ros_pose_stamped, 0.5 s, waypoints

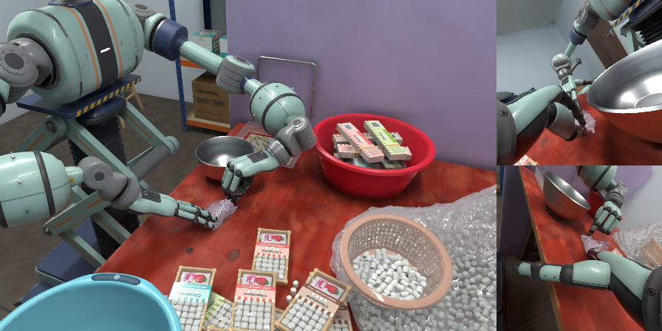R 409 -242 -18, 6 -5 -100, 76 65 1, 96, tips 109 6 79, 27 145 94, 4 158 96, -18 145 97. L 508 -111 25, -27 -33 -91, 58 69 -42, 0, tips 15 -36 125, 21 -48 121, 6 -44 74, -10 -41 66. Camera 816 -736 575, -32 77 -55, 92 39 0
right_pose: {position: {x: 0.4085, y: -0.2418, z: -0.0181}, orientation: {x: 0.420, y: 0.907, z: -0.009, w: 0.036}}
right_gripper: {position: 0.0960}
right_thumb: {thumb_x: 0.1087, thumb_y: 0.0063, thumb_z: 0.0787}
right_index: {index_x: 0.0267, index_y: 0.1454, index_z: 0.0943}
right_middle: {middle_x: 0.0043, middle_y: 0.1576, middle_z: 0.0961}
right_ring: {ring_x: -0.0177, ring_y: 0.1450, ring_z: 0.0972}
left_pose: {position: {x: 0.5082, y: -0.1106, z: 0.0245}, orientation: {x: -0.334, y: -0.917, z: 0.205, w: 0.073}}
left_gripper: {position: 0.0000}
left_thumb: {thumb_x: 0.0150, thumb_y: -0.0363, thumb_z: 0.1249}
left_index: {index_x: 0.0211, index_y: -0.0478, index_z: 0.1207}
left_middle: {middle_x: 0.0062, middle_y: -0.0440, middle_z: 0.0739}
left_ring: {ring_x: -0.0104, ring_y: -0.0406, ring_z: 0.0656}

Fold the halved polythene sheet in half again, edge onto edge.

right_pose: {position: {x: 0.4076, y: -0.2438, z: -0.0221}, orientation: {x: 0.422, y: 0.906, z: -0.021, w: 0.029}}
right_gripper: {position: 0.0956}
right_thumb: {thumb_x: 0.1087, thumb_y: 0.0064, thumb_z: 0.0786}
right_index: {index_x: 0.0268, index_y: 0.1434, index_z: 0.0968}
right_middle: {middle_x: 0.0044, middle_y: 0.1531, middle_z: 0.1017}
right_ring: {ring_x: -0.0180, ring_y: 0.1443, ring_z: 0.0975}
left_pose: {position: {x: 0.5090, y: -0.1104, z: 0.0245}, orientation: {x: -0.334, y: -0.917, z: 0.205, w: 0.074}}
left_thumb: {thumb_x: 0.0161, thumb_y: -0.0386, thumb_z: 0.1242}
left_index: {index_x: 0.0205, index_y: -0.0630, index_z: 0.1247}
left_middle: {middle_x: 0.0062, middle_y: -0.0439, middle_z: 0.0739}
left_ring: {ring_x: -0.0104, ring_y: -0.0406, ring_z: 0.0657}
